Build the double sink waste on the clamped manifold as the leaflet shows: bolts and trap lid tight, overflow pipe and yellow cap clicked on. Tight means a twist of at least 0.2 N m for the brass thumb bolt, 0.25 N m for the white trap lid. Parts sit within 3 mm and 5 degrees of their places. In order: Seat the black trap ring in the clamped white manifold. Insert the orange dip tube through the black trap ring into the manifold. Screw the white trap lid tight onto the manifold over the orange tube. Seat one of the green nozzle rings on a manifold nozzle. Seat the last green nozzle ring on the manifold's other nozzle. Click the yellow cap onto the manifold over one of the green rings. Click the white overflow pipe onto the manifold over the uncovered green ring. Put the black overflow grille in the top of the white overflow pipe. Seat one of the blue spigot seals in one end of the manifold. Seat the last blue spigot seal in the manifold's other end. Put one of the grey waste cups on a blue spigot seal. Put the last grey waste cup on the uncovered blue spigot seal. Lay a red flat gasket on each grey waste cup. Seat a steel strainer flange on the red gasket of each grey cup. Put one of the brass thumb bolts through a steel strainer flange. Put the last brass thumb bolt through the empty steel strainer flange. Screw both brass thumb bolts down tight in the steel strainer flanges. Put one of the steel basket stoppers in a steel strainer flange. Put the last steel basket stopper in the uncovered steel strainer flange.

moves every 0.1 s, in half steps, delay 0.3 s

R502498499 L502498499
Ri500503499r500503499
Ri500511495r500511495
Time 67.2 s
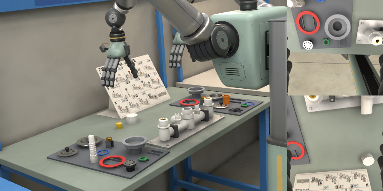C514 R540586727500600500432500427126t500425645i523574647m500574647r477574647e608506752 L470580636500600500568500573126t500576645i523426647m500426647r477426647e496485567

Ri500517491r500517491
Ri500521487r500521487
Ri500516489r500516489
Ri500511492r500511492
Ri500507495r500507495
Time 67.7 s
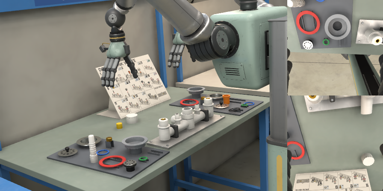C514 R540585727500600500432500427126t500425645i523589639m500574647r477589639e608506752 L470580636500600500568500573126t500576645i523426647m500426647r477426647e496485567

hold
Ri500502498r500502498
R509506511500494500500t500504500i500501499m500496500r500501499e510498503
R521514527500486500500t500507500m500493500e524492503
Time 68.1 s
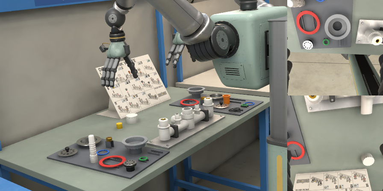C514 R540585727500600500432500427126t500424645i523602630m500574647r477602630e608506752 L470580636500600500568500573126t500576645i523426647m500426647r477426647e496485567

R535522544500474500500t500510500m500490500e543484502
R549530558499464502500t500511500m500490500e558478501
R561538562499458502500t500509500m500490500e563490506
R567548562500452500500t500508499m500490499e562512514
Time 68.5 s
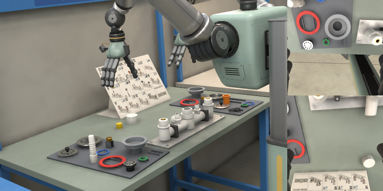C514 R544589733501600500440500420117t500431645i523601631m500566647r477601631e614504753 L470580636500600500568500573126t500576645i523426647m500426647r477426647e496485567

R571556550500448500500t500506499m500489499e559528520
R568554537502448501500t500506500m500489500 L502498501
R572556525502446501500t500507500m500489498e562544523
R578558517500444500500t500508500m500489494
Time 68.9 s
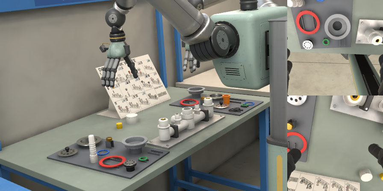C514 R557599745500600499472500404094t500441645i523601631m500553646r477601631e628506755 L471580636500600500568500573126t500576645i523426647m500426647r477426647e496485567

R583556508500446500500t500509500m500489489
R584556498500448500500t500509499m500490487
R582556491502448501500t500509496m500490490
R580558484502450501500t500509493m500490495
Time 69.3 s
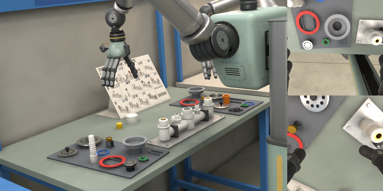C514 R574612750500600500513500401072t500449645i523601631m500538641r477601631e643516759 L471580636500600500568500573126t500576645i523426647m500426647r477426647e496485567

R576558477500454500500t500509490m500490498e563560498
R573560472500456500500t500509487m500490499e562566494
R566562467500460500500t500509490m500494500e553568491
R556564467500466500500t500509494m500495500e543564490
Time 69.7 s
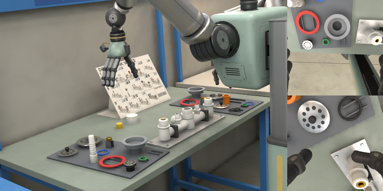C514 R591625747499600500549500413048t500460639i523601631m500526631r477601631e659528759 L471580636500600500568500573126t500576645i523426647m500426647r477426647e496485567

R543560473501474498500t500507498m500496500e527554493
R530552482501484498500t500506500e516540496
R516534488502492501500t500506501
R506512493t500506500m500499500
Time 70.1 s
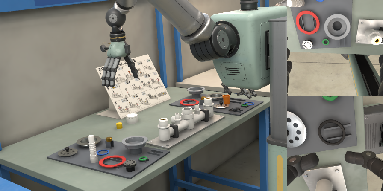C514 R604639740500600499570500429030t500471629i523601631m500519631r477601631e670542757 L471580636500600500568500573126t500576645i523426647m500426647r477426647e496485567

Rt500505500
Rt500505500
Rt500504500
Rt500501498i500501499m500496498r500501499
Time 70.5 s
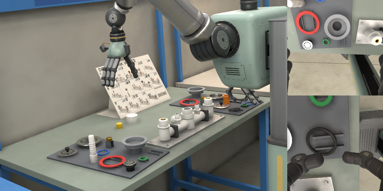C514 R606644739500600500573500431022t500477629i523601631m500517631r477601631e671545756 L471580636500600500568500573126t500576645i523426647m500426647r477426647e496485567

Rt500501499i500502498m500499500r500502498
R501498498m500498499
Rt500502501m500502501
hold
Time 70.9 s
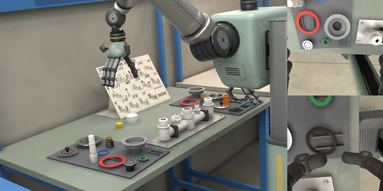C514 R606644739500600500572500431017t500481629i523601631m500516630r477601631e671545756 L471580636500600500568500573126t500576645i523426647m500426647r477426647e496485567

hold
R501498498
Rt500497503m500503503
Rt500484513m500516512
Rt500465518m500537518
Rt500452513m500547513
Rt500459505m500540504
Rt500475499m500524498
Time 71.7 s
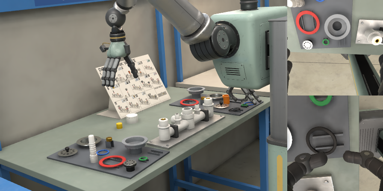C514 R606644739500600500572500431034t500474637i523601631m500526639r477601631e671545756 L471580636500600500568500573126t500576645i523426647m500426647r477426647e496485567

Rt500486497
Rt500493498
Rt500497498i500502498m500501499r500502498
R500496500498510499500t500502499m500496499
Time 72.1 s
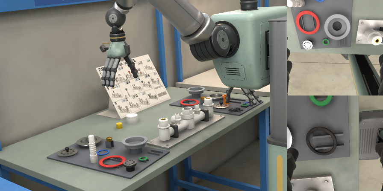C514 R606644739500600500572500431125t500430647i523601631m500572648r477601631e671545756 L471580636500600500568500573126t500576645i523426647m500426647r477426647e496485567

R496494501499528498500t500506500m500493500
R493494504499548496500t500509500m500491500
R489494507500562494500t500510500m500490500
R487494509500572494500t500509500m500489500
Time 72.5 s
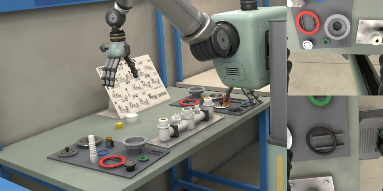C514 R606643739500600499568499427125t500428645i523600631m500571647r477600631e670544757 L471580636500600500568500573126t500576645i523426647m500426647r477426647e496485567

R487494509500576492500t500507499m500489499
R489494509500576492500t500506500m500489500e463486512
R486494511502572492500t500506500m500489500
R487496509504566493500t500507499m500495500
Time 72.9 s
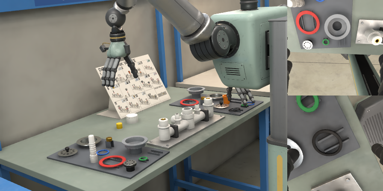C514 R603642741504600498526497403102t500439646i523600632m500558647r477600632e664543760 L471580636500600500568500573126t500576645i523426647m500426647r477426647e496485567

R490498505504552493500t500508500m500495500
R494498505501532496500t500508500m500496500
R498498501500512500500t500501500m500498500
Rt500505500i500501499m500486499r500501499
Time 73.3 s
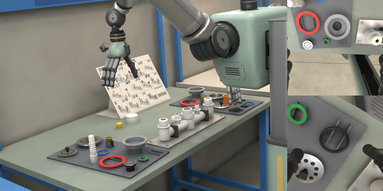C514 R600641743509600497474499403084t500446645i523600632m500548647r477600632e658541762 L471580636500600500568500573126t500576645i523426647m500426647r477426647e496485567

Rt500499500i500503497m500499500r500503497
Rt500502500
R503500497500506500500i500503497m500502500r500503497
R504504495500518500500t500504500i500504496m500503500r500504496
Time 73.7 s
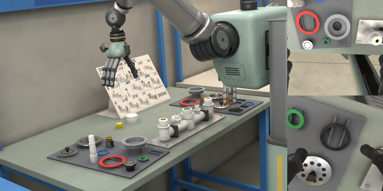C514 R599641744509599496465500406072t500450645i523600632m500540646r477600632e657541762 L471580636500600500568500573126t500576645i523426647m500426647r477426647e496485567

R506510495500526500500i500503498r500503498
R507518496501534498500m500502500
R506526495500530500500i500503497r500503497
R504534495500514500500e491508503
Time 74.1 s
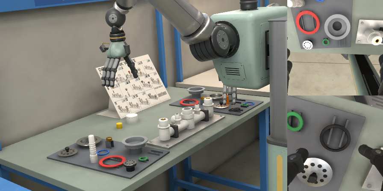C514 R600642743509599495457500410073t500452645i523599632m500543647r477599632e658542762 L471580636500600500568500573126t500576645i523426647m500426647r477426647e496485567

R504534495500504500500i500501499r500501499e488506505
R504524495
R506514495
hold
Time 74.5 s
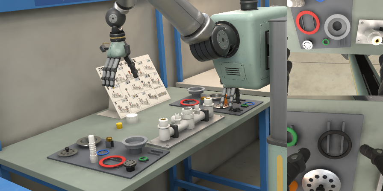C514 R601650743509599493442500418073t500454645i523603629m500544647r477603629e657544762 L471580636500600500568500573126t500576645i523426647m500426647r477426647e496485567

hold
hold
Rt500499500
R498502501t500502500m500496500
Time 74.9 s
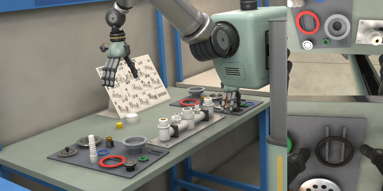C514 R601652742509599494442500418073t500454645i523603629m500544647r477603629e657545762 L471580636500600500568500573126t500576645i523426647m500426647r477426647e496485567

R495506503t500506500m500495500
R496504501t500509499m500495500
Rt500505499m500495500
Rt500504500m500495500
